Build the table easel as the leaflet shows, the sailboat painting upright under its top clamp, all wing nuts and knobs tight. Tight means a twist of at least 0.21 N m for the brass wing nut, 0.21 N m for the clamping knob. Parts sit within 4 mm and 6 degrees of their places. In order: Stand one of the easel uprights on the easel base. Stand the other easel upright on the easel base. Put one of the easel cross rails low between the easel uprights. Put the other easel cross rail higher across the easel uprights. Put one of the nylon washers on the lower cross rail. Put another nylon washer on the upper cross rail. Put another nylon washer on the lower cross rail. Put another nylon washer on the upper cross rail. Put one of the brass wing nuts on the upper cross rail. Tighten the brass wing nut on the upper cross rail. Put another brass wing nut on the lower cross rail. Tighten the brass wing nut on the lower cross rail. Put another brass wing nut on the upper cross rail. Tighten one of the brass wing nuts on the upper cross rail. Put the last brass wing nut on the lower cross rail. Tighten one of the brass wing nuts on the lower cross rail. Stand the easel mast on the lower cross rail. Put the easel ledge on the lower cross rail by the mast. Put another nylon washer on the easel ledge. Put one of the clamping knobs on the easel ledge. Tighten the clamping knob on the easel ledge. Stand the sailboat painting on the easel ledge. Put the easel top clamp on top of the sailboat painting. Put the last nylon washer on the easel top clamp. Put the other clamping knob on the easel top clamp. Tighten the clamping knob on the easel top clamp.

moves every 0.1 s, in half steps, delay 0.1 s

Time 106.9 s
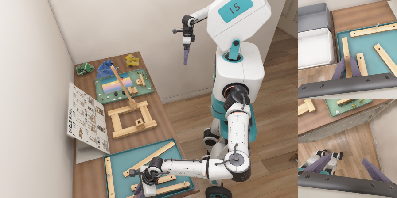C543 R548703565500600501524499597128e613633602 L460751351458590491480500598021e559671343

L502452501
L500450500
L500452500
L500452500498502499500
L501456503496506500500
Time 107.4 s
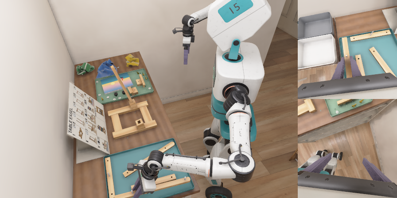C543 R548703565500600501524499597128e613633602 L460738351458590491480500598021e561671342

L504460511494510499500
L504464518491516500500
L506466523488520501500
L509472527486524502500
L510474530484528501500
